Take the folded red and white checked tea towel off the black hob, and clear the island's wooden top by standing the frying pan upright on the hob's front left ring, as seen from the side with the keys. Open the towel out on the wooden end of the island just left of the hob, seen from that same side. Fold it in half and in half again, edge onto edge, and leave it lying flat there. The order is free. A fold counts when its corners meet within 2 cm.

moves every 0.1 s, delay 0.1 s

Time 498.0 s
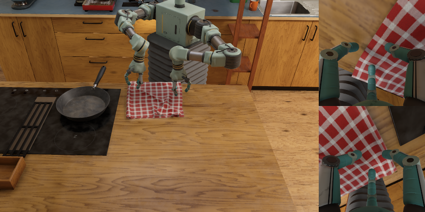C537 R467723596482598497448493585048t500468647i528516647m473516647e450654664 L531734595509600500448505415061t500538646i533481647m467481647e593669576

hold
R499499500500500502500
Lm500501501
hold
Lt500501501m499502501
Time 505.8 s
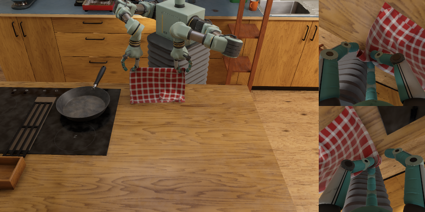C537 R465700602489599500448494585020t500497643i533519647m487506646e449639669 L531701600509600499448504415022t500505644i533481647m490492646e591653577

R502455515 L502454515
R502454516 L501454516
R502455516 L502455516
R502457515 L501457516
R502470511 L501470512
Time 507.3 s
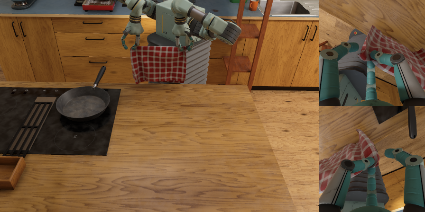C537 R466673610489599500448494585020t500497643i533519647m487506646e451622677 L532674609509600500448504415022t500505644i533481647m490492646e586638581

hold
hold
hold
hold
hold
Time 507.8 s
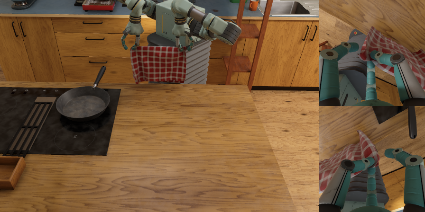C537 R466673610489599500448494585020t500497643i533519647m487506646e451622677 L532674609509600500448504415022t500505644i533481647m490492646e586638581

hold
hold
hold
hold
hold
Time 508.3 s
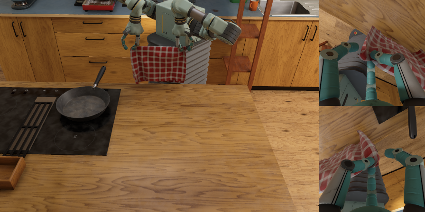C537 R466673610489599500448494585020t500497643i533519647m487506646e451622677 L532674609509600500448504415022t500505644i533481647m490492646e586638581

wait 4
R499499484493500500500 L500498483
R499499466486500500500 L499498464
R499500452480500500500 L499499448
R499500448479500501500 L499500445
R498500449479500501500 L499499445
R498499450479500501500 L498498447
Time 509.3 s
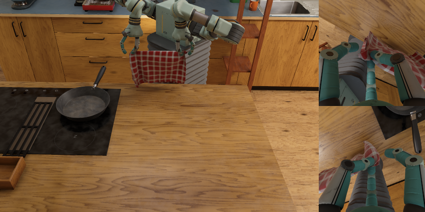C537 R466674596489598482448510585020t500497643i533519647m487506646e452626674 L532675594509600500448505415022t500505644i533481647m490492646e592638582

R498500453479500500500 L498498449
R499501454479500500500 L499500451
R499502456479500501500 L499501453
R499503457480500501500 L499502455
R500504460481500501500 L499503457
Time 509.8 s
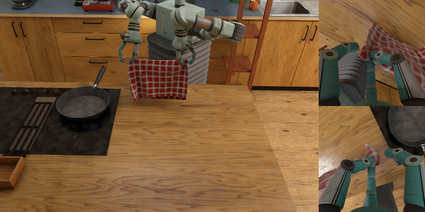C537 R465674573488588453448535578020t500497643i533519647m487506646e454635668 L531675571509600500448505415022t500505644i533481647m490492646e592637582

R499505463482500500500 L499503460
R499505467483500500500 L499504464
R499505470484500500500 L499504469
R500506474486500501500 L499505473
R499507478488500501500 L499505476
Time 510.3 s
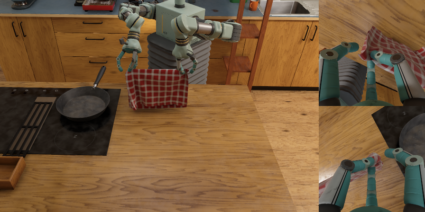C537 R465677555488573432447553566020t500497643i533519647m487506646e456644664 L531677553509600500448505415022t500505644i533481647m490492646e588637581

R500507481490500501500 L500506479
R500506485491500500500 L500506483
R500504491494500500500 L500504490
hold
hold
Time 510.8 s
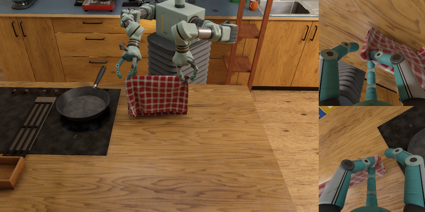C537 R465680546487562423447562558020t500497643i533519647m487506646e458651661 L531680543509600500448505415022t500505644i533481647m490492646e584638580

hold
hold
hold
R500499503
hold
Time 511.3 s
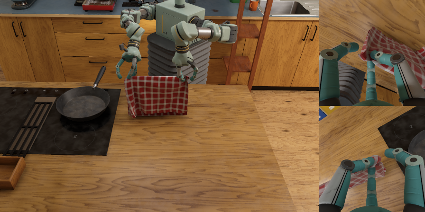C537 R465680545487561422447562558020t500497643i533519647m487506646e458651661 L531680543509600500448504415022t500505644i533481647m490492646e584638580

hold
R500498504
hold
hold
hold
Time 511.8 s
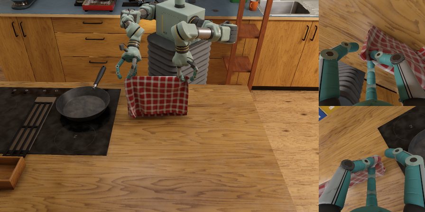C537 R464680545487561422447562558020t500497643i533519647m487506646e458651661 L531680543509600500448504415022t500505644i533481647m490492646e584638580

hold
hold
hold
hold
hold
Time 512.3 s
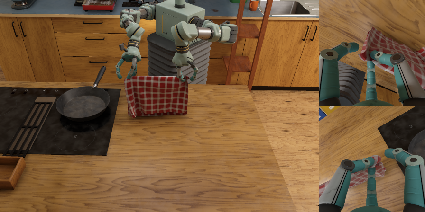C537 R464680545487561422447562558020t500497643i533519647m487506646e458651661 L531680543509600500448504415022t500505644i533481647m490492646e584638580

hold
hold
hold
hold
hold
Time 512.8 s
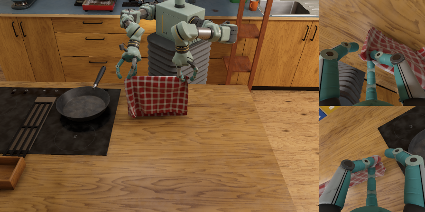C537 R464680545487561422447562558020t500497643i533519647m487506646e458651661 L531680543509600500448504415022t500505644i533481647m490492646e584638580

hold
hold
R501502507502500500500 L501502507
R501505512505500500500 L501505512
R501507516508500500500 L501508516
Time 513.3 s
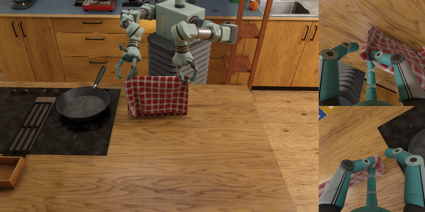C537 R465680546487562423447562558020t500497643i533519647m487506646e458651661 L531681544509600500448504414022t500505644i533481647m490492646e584638580

R500507518509500500500 L500508518
R500507519509500500500 L500508519
R500508521510500500500 L501508520
R501507521510500500500 L501508521
R501507522511500499500 L501508522
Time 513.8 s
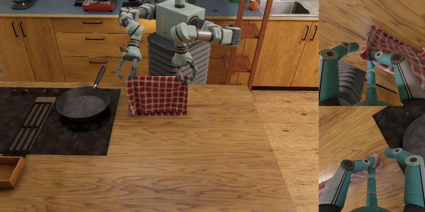C537 R465685553487572432447553566020t500497643i533519647m487506646e456649662 L531685551509600499448504415022t500505644i533481647m490492646e588641580

R501507522511500499500 L501508523
R501507522511500499500 L501507522
R500507522511500500500 L500507522
R500506521510500500500 L500507521
R500504515508500500500 L500504515
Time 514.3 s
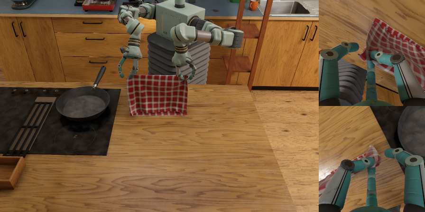C537 R465689562488582445447542574020t500497643i533519647m487506646e455646663 L531689560509600499448504415022t500505644i533481647m490492646e592645580

L501501509
hold
hold
hold
hold
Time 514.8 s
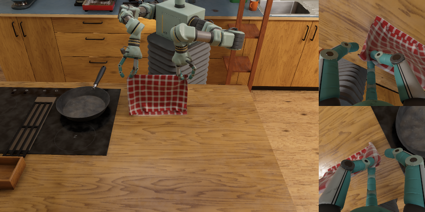C537 R465690564488585449447538576020t500497643i533519647m487506646e455645663 L531690562509600500448504415022t500505644i533481647m490492646e593646580

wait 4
R501509512503500500500 L500509511
R501519522506500500500 L500519521
R501527530508500500500 L501528530
R501528532509500500500 L501528532
R501528531509500500500e486512505 L501528532
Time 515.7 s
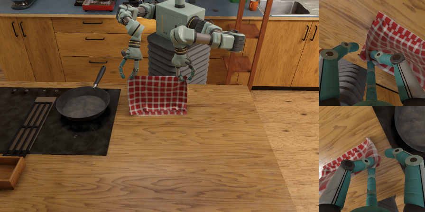C537 R465695570488588454447534578020t500497643i533519647m487506646e452646665 L531696568509600500448504415022t500505644i533481647m490492646e594649579

R501529531510500500500 L501528531
R501529530510500499500 L501529531
R500528530510500499500 L501529531
R500527530508500499500 L501528530
R501527529507500500500 L501527529
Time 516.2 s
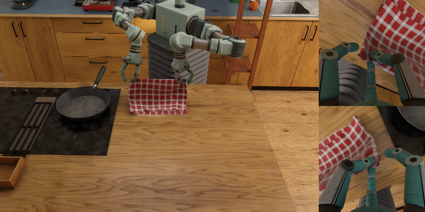C537 R466708583489594467448523582020t500498643i533519647m487506646e445650668 L532709581509600499448504415022t500505644i533481647m490492646e596657578

R501527528506500500500 L501526528
R502527527506500500500 L501526527
R501526526505500500500 L501526526
R501525526504500500500 L501525526e494511497
R501523525503500500500 L501523526e492509497
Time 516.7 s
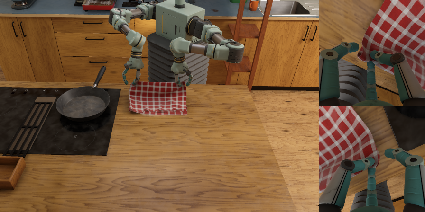C537 R466721595489596476448515584020t500498643i533519647m487506646e440654671 L532722592509600499448504415022t500505644i533481647m490492646e595663577

R500520524503500500500 L501520525
R500517523 L501517523
R500513522 L500513521
R501510520 L501510520
R501508518 L500507519
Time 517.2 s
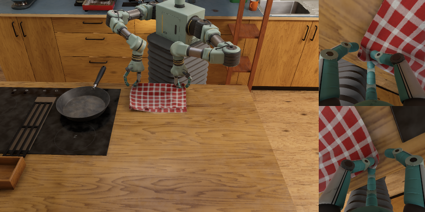C537 R466730604489597479448512584020t500498643i533519647m487506646e434658674 L532731602509600499448504415022t500505644i533481647m490492646e591666576

R501505513 L500504513
L500501508
R500499503
hold
hold
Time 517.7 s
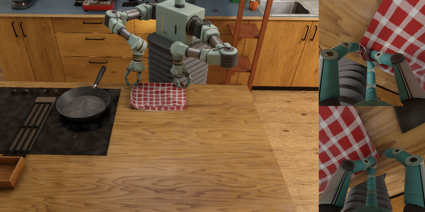C537 R466733609489597479447512584020t500498643i533519647m487506647e432659676 L532733607509600500448504415022t500505644i533481647m490492646e589668575

hold
hold
R499498501
hold
hold
R500499501
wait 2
R500488490499500500500 L500487490
R500476479498500500500 L500476479
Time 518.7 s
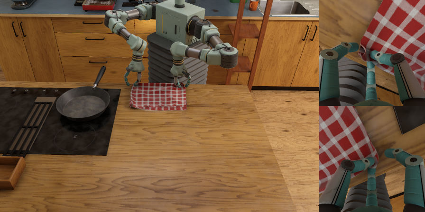C537 R466732609489597479448512584020t500498643i533519647m487507646e432659676 L532733607509600500448504415022t500505644i533481647m490492646e589668575

R500466470497500500500 L499466469
R500465469496500500500 L500465468
R500466468496500500500 L499465467
R499465468495500500500 L499465468
R499465468494500500500 L498464467
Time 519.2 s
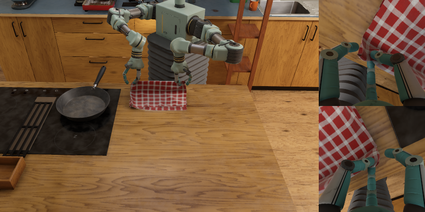C537 R466721597489596476448515584020t500498643i533519647m487506646e438653672 L532721595509600500448505415022t500505644i533481647m490492646e595662577

R498463467492500500500 L499463466
R499462466490500501500 L499462465
R499461465488500501500 L499461464
R500460465486500501500 L499460463
R499461465485500500500 L499459463
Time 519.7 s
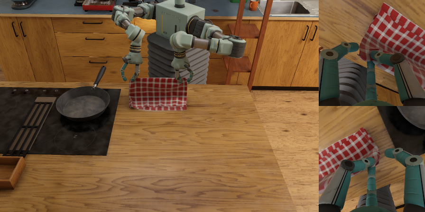C537 R465705581488593465447524582020t500498643i533519647m487506646e446648668 L532706579509600500448505415022t500505644i533481647m490492646e596655579

R499463466485500500500 L499462464
R499467468486500500500 L499465467
R499473471487500501500 L499472469
R499479474488500501500 L499477472
R500485477488500501500 L500483475
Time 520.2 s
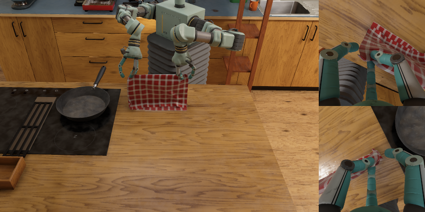C537 R465690565488584447447540575020t500498643i533519647m487506646e452646665 L531690563509600500448505415022t500505644i533481647m490492646e593646580

R500490480490500500500 L499487479
R500494487493500500500 L500491487
hold
L500498500
R500498503499500500500 L500498502499500500500
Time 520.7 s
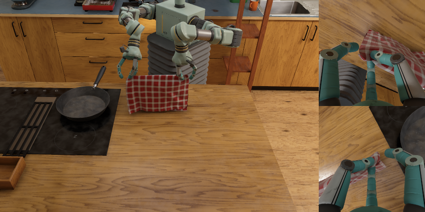C537 R465686556488576437447549569020t500498643i533519647m487506646e456648662 L531685554509600500448505415022t500505644i533481647m490492646e590642580

hold
hold
hold
hold
hold
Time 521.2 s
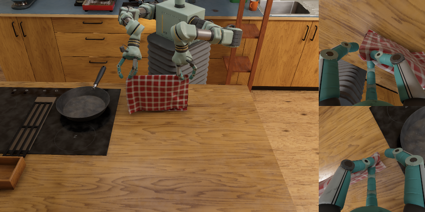C537 R465686556488576436447549569020t500498643i533519647m487506646e455648663 L531685554509600499448504415022t500505644i533481647m490492646e590642580

hold
hold
hold
hold
hold
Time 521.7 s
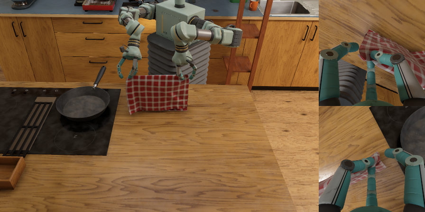C537 R465686556488576436447549569020t500498643i533519647m487506646e455648663 L531685554509600499448504415022t500505644i533481647m490492646e590642580

hold
hold
hold
hold
hold
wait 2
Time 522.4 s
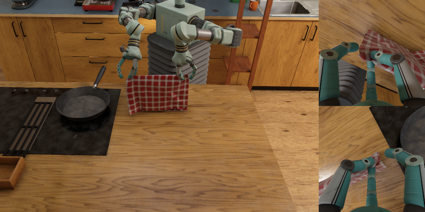C537 R465686556488576436447549569020t500498643i533519647m487506646e455648663 L531685554509600499448504415022t500505644i533481647m490492646e590642580

hold
R501502506502500500500 L500503505
R501506509504500500500 L500506508
R501509512505500500500 L501510511
R500509513505500500500 L501510511
R500509513505500500500 L500510512
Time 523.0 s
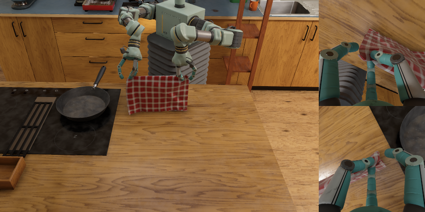C537 R465688558488579439447546571020t500498643i533519647m487506646e455648663 L531688556509600499448504415022t500505644i533481647m490492646e591644580

R500510514506500500500 L500510513
R501511514506500500500 L500511514
R501511515507500500500 L501512514
R501511515507500499500 L501512515
R501511516507500499500 L501512516
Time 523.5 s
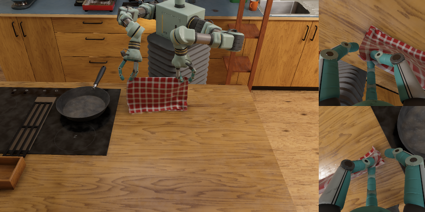C537 R465694564488584447447540575020t500498643i533519647m487506646e454648663 L531694561509600499448504415022t500505644i533481647m490492646e593647579

R500512516507500500500 L501512516
R500512515507500500500 L500512515
R500508511 L500508511
hold
hold
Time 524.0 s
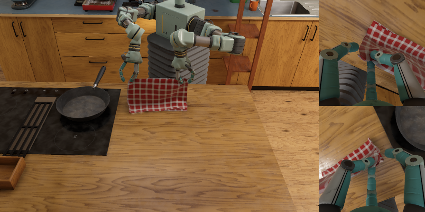C537 R465699569488589455447533578020t500498643i533519647m487506646e453649664 L531699567509600499448504415022t500505644i533481647m490492646e594651579

hold
hold
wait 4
R500502512503500500500 L500502511
R501505522506500500500 L501506520
R501508531509500500500 L501509527
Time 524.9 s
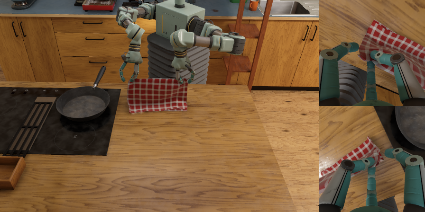C537 R465700571488589457447532579020t500498643i533519647m487506646e452649664 L531700568509600499448504415022t500505644i533481647m490492646e595651579

R501509532509500500500 L501510528
R501510532509500500500 L501511528
R501511530509500500500e490504506 L501513527
R502515530508500500500e489507505 L501516527
R501519528506500499500e487509506 L501519527e499508498
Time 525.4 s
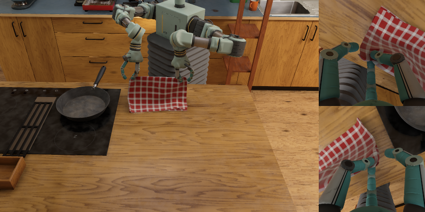C537 R465705584488594469447521582020t500498643i533519647m487506646e447647668 L532705579509600499448504415022t500505644i533481647m490492646e596655579

R501523528505500499500e486509507 L500523527e498509498
R500525527504500500500e486511507 L501525527
R501526527504500500500 L501526527
R501525526504500500500 L501525527
R501525524 L501525525
